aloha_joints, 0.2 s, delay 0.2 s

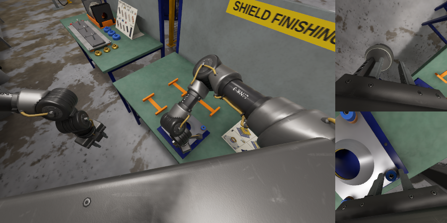R joints 78 -2 -132 118 -69 -26 112, 298 -140 81, 3 -20 -98, -99 -17 0, 42. L joints 90 42 -118 132 -69 -18 51, 362 279 191, 0 0 -100, 82 -57 0, 42. Torso joints 941. Base. Head -10 58. Camera 118 -12 772, 52 -9 -85, -17 -98 0
[1.576, 0.740, -2.055, 2.305, -1.201, -0.311, 0.898, 0.38, 1.356, -0.027, -2.310, 2.068, -1.211, -0.457, 1.952, 0.38, 0.941, 0.000, 0.000, 0.000, -0.174, 1.012]

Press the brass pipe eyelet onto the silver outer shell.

[1.576, 0.741, -2.056, 2.306, -1.202, -0.311, 0.898, 0.38, 1.420, -0.035, -2.295, 2.168, -1.228, -0.434, 2.037, 0.25, 0.941, 0.000, 0.000, 0.000, -0.173, 1.013]
